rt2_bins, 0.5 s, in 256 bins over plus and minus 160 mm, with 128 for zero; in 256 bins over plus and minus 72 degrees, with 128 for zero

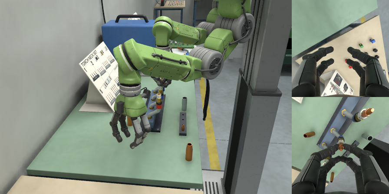R 306 38 186, 0 0 -100, -80 -59 0, 5, tips 18 -8 147, 18 13 146, -18 6 145, -18 -5 145. L 370 486 201, 4 7 -100, -86 50 0, 34, tips 18 25 147, 18 -25 146, -18 -25 146, -18 25 146. Base. Camera 230 1089 652, 13 -88 -45, -99 -13 -3

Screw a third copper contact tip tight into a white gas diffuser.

0 134 130 127 127 128 79 254 128 128 128 128 128 128 128 128 128 128 128 128 128 128 128 128 128 128 186 128 128 128 128 128 128 128 128 128 128 128 128 128 128 128
